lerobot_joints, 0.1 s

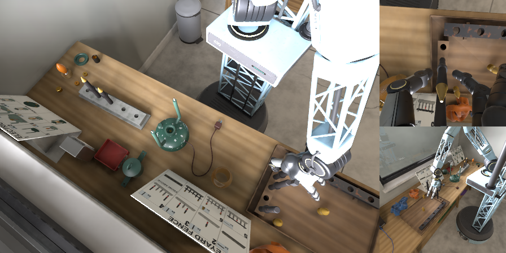R joints -39 38 20 119 -27 28 -22, 378 467 145, 0 0 -100, -21 98 0, 46, tips 0 -36 176, 30 124 157, 0 33 178, -30 124 157. Torso joints 605. Base. Camera 681 312 974, -22 -28 -93, -68 73 -6
{"j1.pos": -39.5, "j2.pos": 38.0, "j3.pos": 19.8, "j4.pos": 118.6, "j5.pos": -27.0, "j6.pos": 27.7, "j7.pos": -22.4, "grip.pos": 30, "thumb_x.pos": 0.0, "thumb_y.pos": -35.7, "thumb_z.pos": 175.8, "index_x.pos": 30.3, "index_y.pos": 124.3, "index_z.pos": 157.3, "middle_x.pos": 0.0, "middle_y.pos": 33.4, "middle_z.pos": 178.4, "ring_x.pos": -30.3, "ring_y.pos": 124.1, "ring_z.pos": 157.0, "t1.pos": 604.7, "forward.pos": 0.0, "left.pos": 0.0, "turn_left.pos": 0.0}

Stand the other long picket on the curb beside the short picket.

{"j1.pos": -39.7, "j2.pos": 38.3, "j3.pos": 19.7, "j4.pos": 118.4, "j5.pos": -27.0, "j6.pos": 27.7, "j7.pos": -22.3, "grip.pos": 24, "thumb_x.pos": 0.0, "thumb_y.pos": -30.7, "thumb_z.pos": 175.9, "index_x.pos": 30.3, "index_y.pos": 124.5, "index_z.pos": 157.6, "middle_x.pos": 0.0, "middle_y.pos": 27.4, "middle_z.pos": 178.4, "ring_x.pos": -30.3, "ring_y.pos": 124.2, "ring_z.pos": 157.0, "t1.pos": 604.7, "forward.pos": 0.0, "left.pos": 0.0, "turn_left.pos": 0.0}
